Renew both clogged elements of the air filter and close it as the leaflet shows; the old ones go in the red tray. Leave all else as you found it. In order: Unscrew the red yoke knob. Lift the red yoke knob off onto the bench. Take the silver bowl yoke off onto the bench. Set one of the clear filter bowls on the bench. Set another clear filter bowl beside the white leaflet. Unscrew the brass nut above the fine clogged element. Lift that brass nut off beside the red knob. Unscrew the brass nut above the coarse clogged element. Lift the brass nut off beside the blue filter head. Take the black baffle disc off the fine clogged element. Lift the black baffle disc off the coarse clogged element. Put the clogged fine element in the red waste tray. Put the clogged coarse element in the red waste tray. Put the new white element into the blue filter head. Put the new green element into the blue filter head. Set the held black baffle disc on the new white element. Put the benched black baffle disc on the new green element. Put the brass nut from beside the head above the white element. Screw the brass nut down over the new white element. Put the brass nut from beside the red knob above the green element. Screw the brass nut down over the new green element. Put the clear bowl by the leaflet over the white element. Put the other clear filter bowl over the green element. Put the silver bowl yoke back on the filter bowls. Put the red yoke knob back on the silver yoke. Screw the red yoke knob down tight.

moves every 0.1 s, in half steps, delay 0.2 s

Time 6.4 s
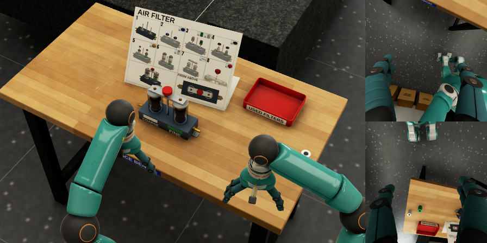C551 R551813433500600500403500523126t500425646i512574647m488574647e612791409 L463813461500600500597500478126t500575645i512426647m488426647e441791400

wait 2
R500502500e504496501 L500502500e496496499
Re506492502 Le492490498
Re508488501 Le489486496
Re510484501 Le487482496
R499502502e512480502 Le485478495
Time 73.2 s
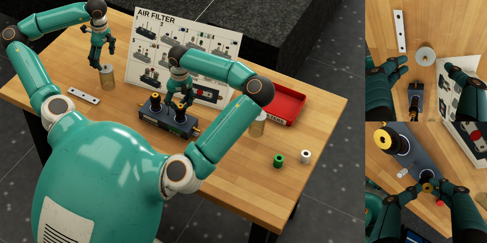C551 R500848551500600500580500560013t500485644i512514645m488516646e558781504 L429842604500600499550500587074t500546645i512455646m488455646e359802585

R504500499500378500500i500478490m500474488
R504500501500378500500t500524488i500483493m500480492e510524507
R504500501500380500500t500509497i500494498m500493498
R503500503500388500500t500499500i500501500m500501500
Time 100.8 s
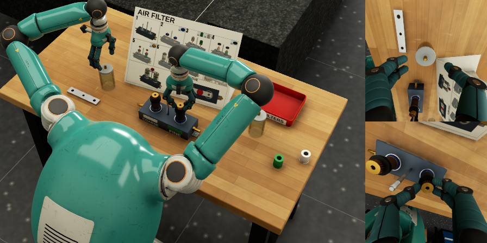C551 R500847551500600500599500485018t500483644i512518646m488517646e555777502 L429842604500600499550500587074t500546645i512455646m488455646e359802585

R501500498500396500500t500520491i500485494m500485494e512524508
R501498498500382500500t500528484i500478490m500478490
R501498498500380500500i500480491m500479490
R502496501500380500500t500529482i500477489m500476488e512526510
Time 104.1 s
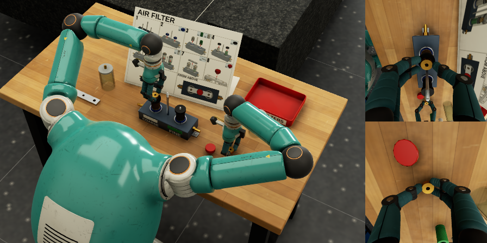C551 R544875522500600500550500587014t500485644i512515645m488517646e582803459 L478848564501600500557500582020t500521646i512485647m488482647e411799596

Rt500498500i500503500m500503500 Lt500483493i500512495m500511495
Rt500497500i500504500m500505500 Lt500476489i500518493m500517493
Rt500494500i500506500m500507500 Li500517493
Rt500492501i500507501m500507501 Lt500475488i500518492m500517493
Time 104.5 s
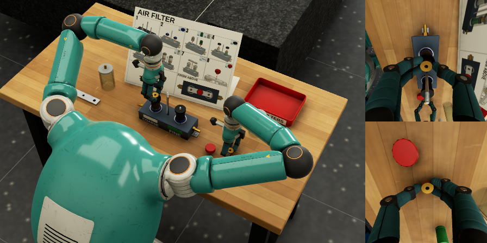C551 R544875522500600500550500587020t500482644i512518646m488518646e582803459 L478848564501600500557500582016t500519645i512487646m488485645e411799596

Rt500495501i500505501m500506501 Li500518492
Rt500497501m500505501 Lt500475487
R500500500t500498501m500504501
Ri500502501
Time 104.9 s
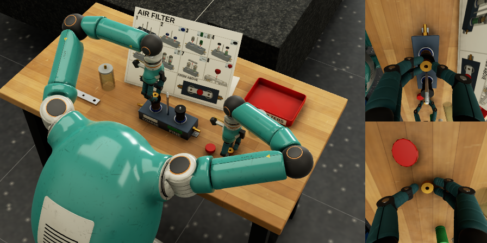C551 R544875522500600500550500587032t500475645i512524646m488525646e582803459 L478848564501600500557500582014t500518645i512487646m488486645e411799596

R500500500t500498501
R500492500i500501500m500501501
R500482500
R500468500t500501500i500499500m500498500
R499458502m500497499
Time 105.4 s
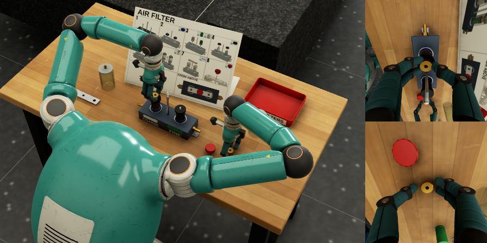C551 R544874522500600500550500587036t500473646i512525647m488528647e582803459 L478848564501600500557500582014t500518644i512487646m488486645e411799596

R499462502
R500474500
R500486500m500499500
hold
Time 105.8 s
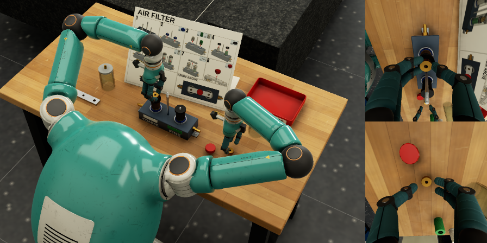C551 R544866522500600500550500587034t500474646i512524647m488525646e581801458 L478848564501600500557500582014t500518644i512487646m488486645e411799596

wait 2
Lt500467481i500525487m500524489
L499498497t500465478i500527485m500525487
L499498497500478500500t500464478i500528485m500526487
L498498499500438500500e494480494
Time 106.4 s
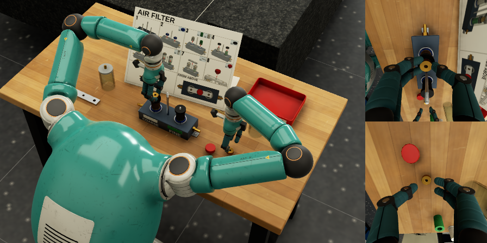C551 R544865522500600500550500587033t500474646i512524647m488525647e581801458 L478848564501600500557500582013t500517644i512487646m488487645e411799596

L498498499500410500500
L499496497500400500500
L501498498500396500500t500481491i500512495m500515494
L501498498500396500500t500501500i500498500m500501500
